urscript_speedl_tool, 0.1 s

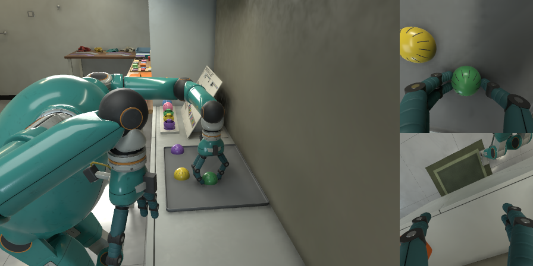R -111 376 416, 0 100 0, 23 0 97, 126, tips 0 -75 146, 12 74 147, -12 74 147. L 45 523 870, 0 100 0, 94 0 34, 49, tips 0 34 145, 12 -32 147, -12 -32 147. Base. Camera 543, 1 38 92, 100 -2 0

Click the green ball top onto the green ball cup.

speedl(in_tool([0.000, 0.000, 0.000, 0.00, 0.00, 0.00]), a=5) # right
rq_move(0) # right
set_thumb([0.000, 0.000, 0.000]) # right
set_index([0.000, 0.000, 0.000]) # right
set_middle([0.000, 0.000, 0.000]) # right
speedl(in_tool([0.007, 0.008, -0.070, 0.00, 0.00, 0.00]), a=5) # left
rq_move(191) # left
set_thumb([0.000, -0.018, 0.000]) # left
set_index([0.000, 0.020, 0.000]) # left
set_middle([0.000, 0.020, 0.000]) # left
set_base([0.000, 0.000, 0.00])
